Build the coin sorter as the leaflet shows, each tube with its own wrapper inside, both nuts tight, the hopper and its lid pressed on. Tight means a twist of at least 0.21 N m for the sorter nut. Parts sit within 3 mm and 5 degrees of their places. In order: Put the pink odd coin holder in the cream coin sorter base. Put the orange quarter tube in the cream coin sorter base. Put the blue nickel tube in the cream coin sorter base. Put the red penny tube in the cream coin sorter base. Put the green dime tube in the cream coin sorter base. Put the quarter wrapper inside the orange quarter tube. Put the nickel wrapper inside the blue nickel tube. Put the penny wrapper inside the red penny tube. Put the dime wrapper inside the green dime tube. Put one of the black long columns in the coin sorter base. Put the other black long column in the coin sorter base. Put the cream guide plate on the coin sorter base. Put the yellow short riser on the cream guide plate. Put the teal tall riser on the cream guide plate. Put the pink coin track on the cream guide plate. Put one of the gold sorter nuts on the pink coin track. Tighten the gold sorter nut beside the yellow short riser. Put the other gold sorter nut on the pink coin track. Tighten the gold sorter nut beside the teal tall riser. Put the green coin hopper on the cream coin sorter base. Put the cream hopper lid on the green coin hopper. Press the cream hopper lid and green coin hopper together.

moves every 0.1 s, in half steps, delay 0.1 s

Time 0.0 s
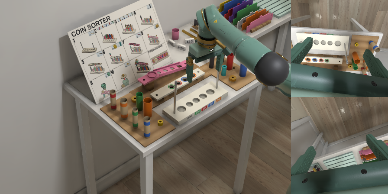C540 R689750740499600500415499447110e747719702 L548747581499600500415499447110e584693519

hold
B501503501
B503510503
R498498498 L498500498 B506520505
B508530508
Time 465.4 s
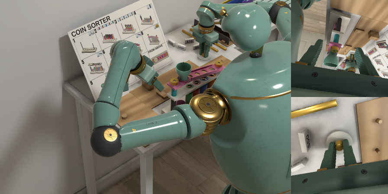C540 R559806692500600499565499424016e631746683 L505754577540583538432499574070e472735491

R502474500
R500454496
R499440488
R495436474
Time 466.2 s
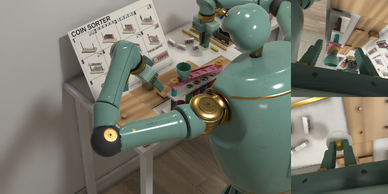C540 R558789686500600499565499424016e630737683 L505754578540583538432499574070e472735491

R490442451
R490442451
R490440451
R490440451
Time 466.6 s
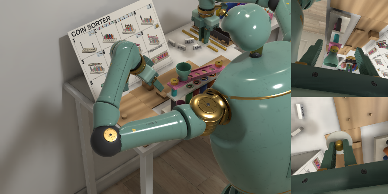C540 R555774674500600500565500424016e627730682 L505754578540583538432499574070e472735491

R490442451
R488446449
R488450447
R485460441
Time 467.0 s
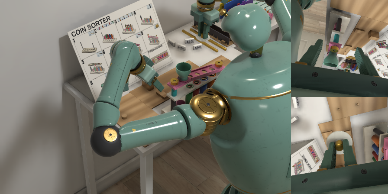C540 R553763665500600500565500424016e621723680 L505754578540583538432499574070e472735491

R483470436
R478476432
R476478430
R478478430
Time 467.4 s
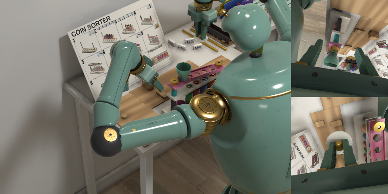C540 R549755650500600500565500424016e613719677 L505754578540583538432499574070e472735491

R478480430
R476480430
R476480430
R476478430
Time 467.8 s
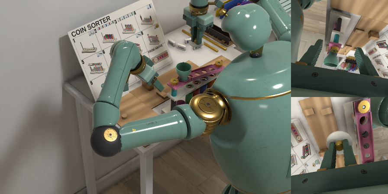C540 R543750634500600500565499424016e602715671 L505754578540583538432499574070e472735491

R478478430
R478480430
R478482430
R476492430
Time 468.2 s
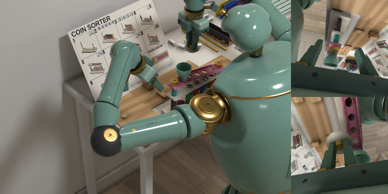C540 R538746619500600500565499424016e591712663 L505754577540583538432499574070e472735491

R476502430
R476510434
R480516444
R486518463
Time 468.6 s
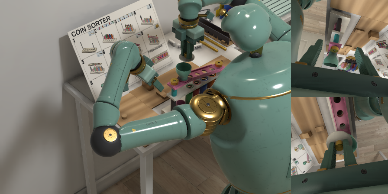C540 R533745606501600500565499424016e581711654 L505754577540583538432499574070e472735491

R494514483
R499508494
hold
hold
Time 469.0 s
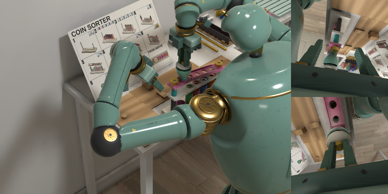C540 R530749599500600499565499424016e577713651 L505754577540583538432499574070e472735491

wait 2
R500500502
R500502502
R500502500
R500502500
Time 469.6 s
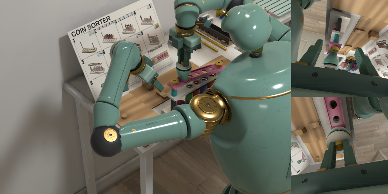C540 R530749599500600499565499424016e577714651 L505754577540583538432499574070e472735491

R502504500
R502504500
R500504498
R500504498
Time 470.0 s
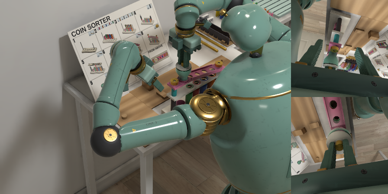C540 R530750599500600499565499424016e577714652 L505754577540583538432499574070e472735491

R502498500
R502496500
hold
hold
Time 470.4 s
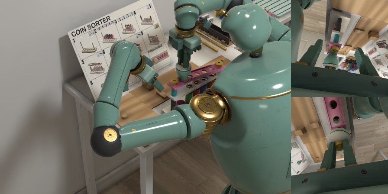C540 R530751599500600499565499424016e577714652 L505754577540583538432499574070e472735491

hold
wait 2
R500504500
R500510500
R502512500
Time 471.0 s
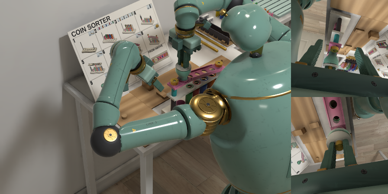C540 R530751599500600499565499424016e577715652 L505754577540583538432499574070e472735491

R500516498
hold
R500510498
hold
hold
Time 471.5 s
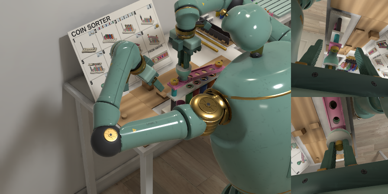C540 R531751599500600500565500424016e577715652 L505754577540583538432499574070e472735491

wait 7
R500502500
R498504500
hold
R500502500
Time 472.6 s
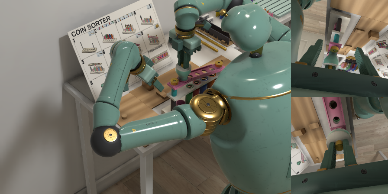C540 R530751599501600499565499424016e577715652 L505754577540583538432499574070e472735491

hold
hold
hold
hold
hold
R500500500
R500498500
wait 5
R500496498
hold
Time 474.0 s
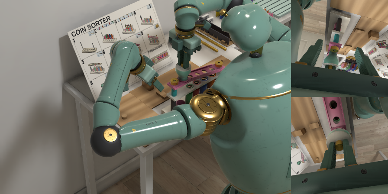C540 R530751599500600499565499424016e577715652 L505754577540583538432499574070e472735491

hold
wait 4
R502496500
R502494500
R502490500
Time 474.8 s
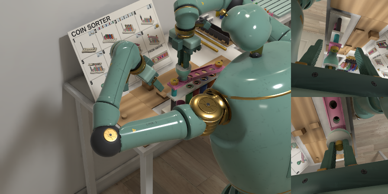C540 R530751599500600499565499424016e577714652 L505754577540583538432499574070e472735491

R500490500
R500490500
R502490498
R502492498
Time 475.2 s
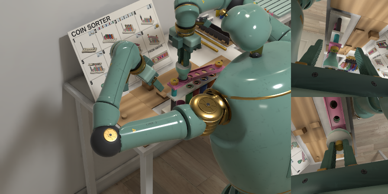C540 R530749599500600499565499424016e577713651 L505754577540583538432499574070e472735491

R500494500
hold
R502498500
hold
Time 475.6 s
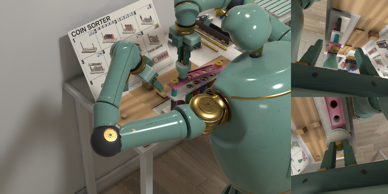C540 R530748599500600499565499424016e577712651 L505754577540583538432499574070e472735491

hold
R502500500
hold
R502502498
R502504498
R500506500
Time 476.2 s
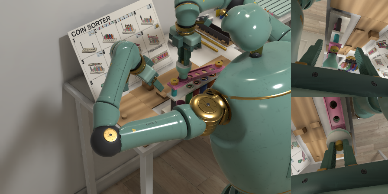C540 R530748599500600499565499424016e577712651 L505754577540583538432499574070e472735491

R500506500
R502504500
R502504500
R502504500
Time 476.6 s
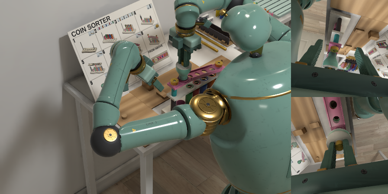C540 R530749599500600499565499424016e577713651 L505754577540583538432499574070e472735491

R502504500
hold
R500502498
R500502498
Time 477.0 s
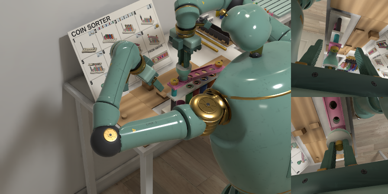C540 R531750599500600499565499424016e577714652 L505754577540583538432499574070e472735491

R502502500
R502502500
R500502500
R500502498
R500504498
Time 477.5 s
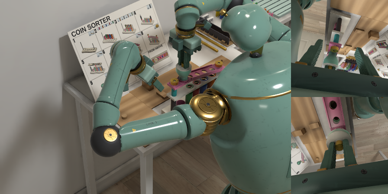C540 R531751599500600499565499424016e577715652 L505754577540583538432499574070e472735491

hold
R502504500
R502506500
hold
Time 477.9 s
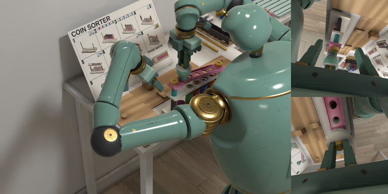C540 R530751599500600499565499424016e577715652 L505754577540583538432499574070e472735491

hold
hold
hold
hold
hold
R502508500
R502510500
R502512500
R502514500
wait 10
R500504500
R500506500
hold
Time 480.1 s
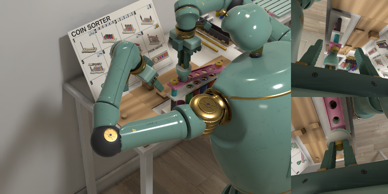C540 R530751599500600499565499424016e577715652 L505754577540583538432499574070e472735491

R502502500
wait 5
R502500500
R502498500
hold
hold
R500498498
hold
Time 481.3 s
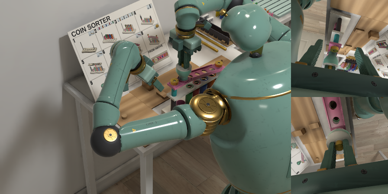C540 R531751599500600499565499424016e577715652 L505754577540583538432499574070e472735491

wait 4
R502498500
R502496500
hold
R500496500
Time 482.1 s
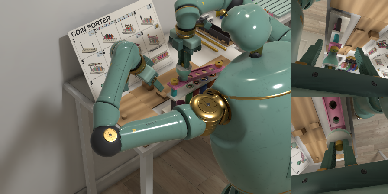C540 R531751599500600499565499424016e577714652 L505754577540583538432499574070e472735491

R500494500
R502492498
R502490498
R500490500
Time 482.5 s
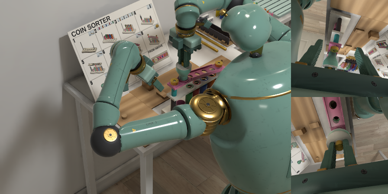C540 R531750599500600499565499424016e577714651 L505754577540583538432499574070e472735491

R500490500
R502488500
R502488500
R502488500
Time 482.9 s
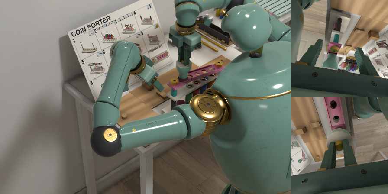C540 R530747599500600499565499424016e577712651 L505754577540583538432499574070e472735491

R502488500
R502488498
R500488498
R500488500
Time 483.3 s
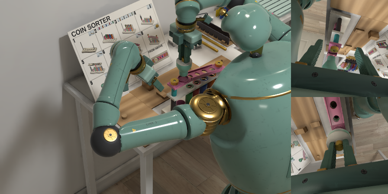C540 R531745599500600499565499424016e578710650 L505754577540583538432499574070e472735491

R500488500
R502486500
R502488500
R502488500
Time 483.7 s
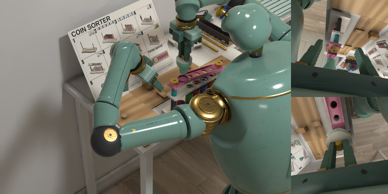C540 R530743599500600499565499424016e578708649 L505754577540583538432499574070e472735491

hold
hold
hold
R500502500
R500506500
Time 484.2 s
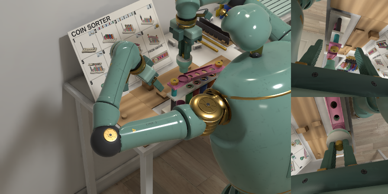C540 R531741599500600499565499424016e579707649 L505754577540583538432499574070e472735491

R500510500
R502510500
R502510500
R500510500
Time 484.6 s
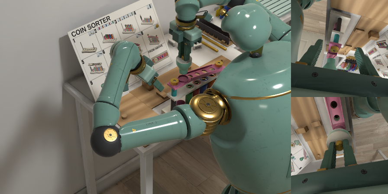C540 R530743599500600499565499424016e578709650 L505754577540583538432499574070e472735491

R500510500
R500510500
R500510500
R502510500
